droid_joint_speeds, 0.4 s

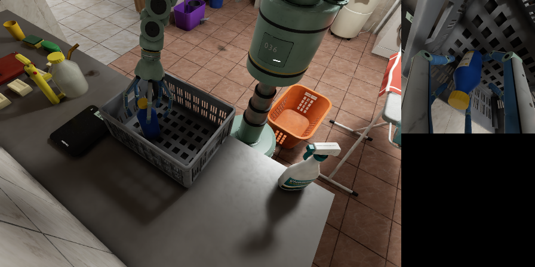R joints 28 25 0 14 23 12 -128, 648 -250 142, 37 6 -93, 12 99 11, 111, tips 0 -62 191, 59 -19 191, 36 50 191, -36 50 191, -59 -19 191. Torso joints 346. Camera 958 184 735, -48 -31 -82, -57 82 3

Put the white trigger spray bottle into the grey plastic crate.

[0.04, -0.17, -0.06, 0.03, -0.23, 0.15, 0.27, 0.38, 0.000, -0.004, 0.000, 0.000, 0.000, 0.000, 0.000, 0.000, 0.000, -0.002, 0.001, 0.000, 0.000, 0.000, 0.000, 0.000]
